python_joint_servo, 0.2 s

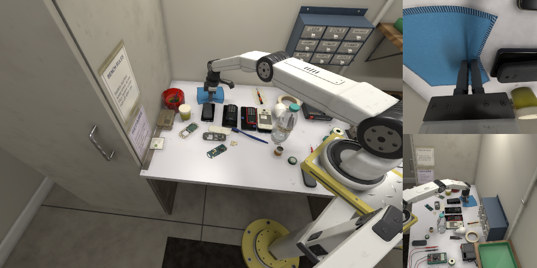R joints 8 91 32 5 55 -64, 732 -78 14, 5 6 -100, -80 60 0, 5. Camera 168 433 679, 48 -38 -79, -62 -78 0
arm.servo_j([0.145, 1.592, 0.552, 0.083, 0.960, -1.124])
arm.gripper.move(0.005)

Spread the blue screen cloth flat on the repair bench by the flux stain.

arm.servo_j([0.144, 1.586, 0.579, 0.084, 0.940, -1.125])
arm.gripper.move(0.000)
